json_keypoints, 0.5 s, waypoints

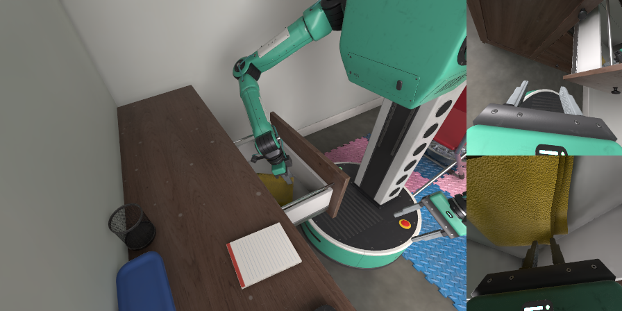R 408 -66 622, -35 23 -91, -53 -85 -1, 24. L 245 297 679, 58 -34 -74, -1 -91 42, 66. Camera 782 423 1342, -22 -70 -68, -91 40 -12
{"right": {"points": [450.0, -93.0, 731.3, 420.3, -47.0, 622.3, 396.7, -84.5, 621.9]}, "left": {"points": [175.9, 338.3, 768.1, 244.9, 258.0, 697.0, 245.4, 336.3, 661.2]}}

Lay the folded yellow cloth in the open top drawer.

{"right": {"points": [449.4, -92.8, 712.6, 420.0, -46.7, 603.5, 396.4, -84.3, 603.0]}, "left": {"points": [175.6, 338.0, 768.3, 244.6, 257.8, 697.1, 245.1, 336.1, 661.4]}}
